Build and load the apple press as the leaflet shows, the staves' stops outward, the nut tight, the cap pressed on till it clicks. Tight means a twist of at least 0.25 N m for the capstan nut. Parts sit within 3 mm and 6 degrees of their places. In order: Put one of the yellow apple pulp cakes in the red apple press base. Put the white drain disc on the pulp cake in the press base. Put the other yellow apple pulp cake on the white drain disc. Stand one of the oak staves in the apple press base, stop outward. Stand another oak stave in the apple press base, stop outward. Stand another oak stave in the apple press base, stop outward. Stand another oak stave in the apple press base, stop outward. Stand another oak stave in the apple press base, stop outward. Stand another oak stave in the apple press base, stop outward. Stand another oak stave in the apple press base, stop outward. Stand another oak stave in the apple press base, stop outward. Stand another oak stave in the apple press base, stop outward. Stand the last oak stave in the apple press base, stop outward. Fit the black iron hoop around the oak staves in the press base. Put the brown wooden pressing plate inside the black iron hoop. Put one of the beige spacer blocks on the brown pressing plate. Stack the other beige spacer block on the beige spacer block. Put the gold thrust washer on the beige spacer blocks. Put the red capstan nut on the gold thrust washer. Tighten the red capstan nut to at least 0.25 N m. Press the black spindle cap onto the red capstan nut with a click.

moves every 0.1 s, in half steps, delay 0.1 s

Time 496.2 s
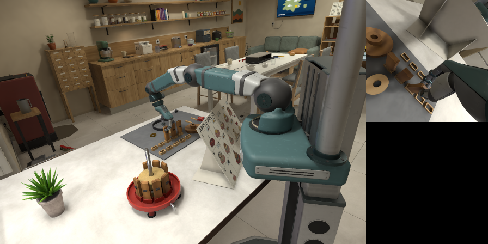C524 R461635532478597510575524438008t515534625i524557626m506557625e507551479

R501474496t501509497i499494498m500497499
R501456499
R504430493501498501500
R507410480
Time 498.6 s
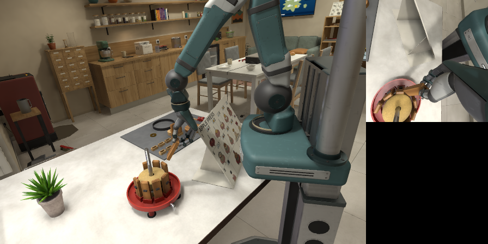C524 R485602428445583493583555509008t515534624i524557626m507557625e548476420

R494574489499494501500t502508498
R493570496500496500500
R492556501
R493540502
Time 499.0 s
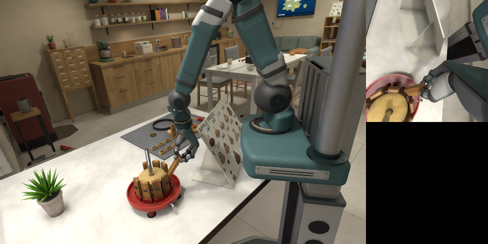C524 R484617424445583489582556514008t515534624i524557626m507557625e534481419

R497520500
R500506500
R500500500
hold
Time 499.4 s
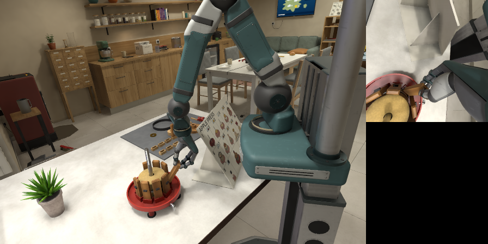C524 R484623424445583489582556514008t515534624i524557626m507557625e528484420

hold
R495504503500500497500
R490508505498498493500
R488510505498498490500
R488508505499498492500
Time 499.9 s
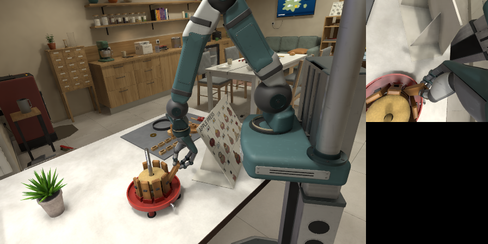C524 R483624424447584489583554514008t515534624i524557626m507557625e526485420

R495512503
R499514501
R506510500
R510504498
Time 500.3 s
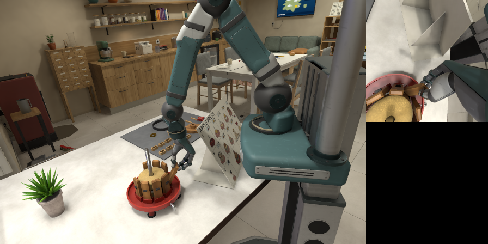C524 R481626425451586488585551515008t515534624i524557626m507557625e522487421

R509500492500496500500
R505500486500494500500
R499504489
R498508496
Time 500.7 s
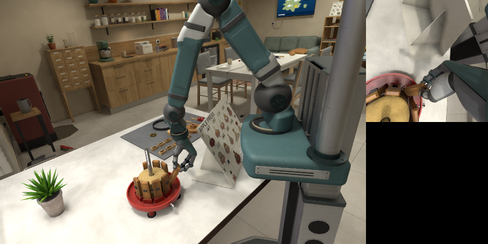C524 R483627423451586487585551517008t515534624i524557626m507557625e522487420

R499506501
R499502501
hold
hold
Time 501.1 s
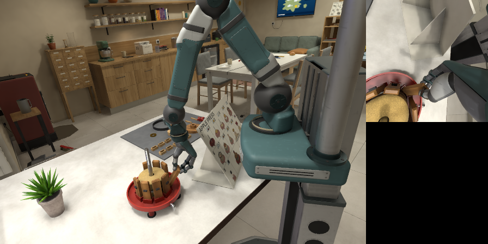C524 R482628423451586487584551517008t515534624i524557626m507557625e521487420

R496502502t501504499i499497499m500498499
R493502505t501500500i500500501m500499500
R489502506500502500500t500498500i500502500m500502500
R486502509t500496500i500504500m500505500
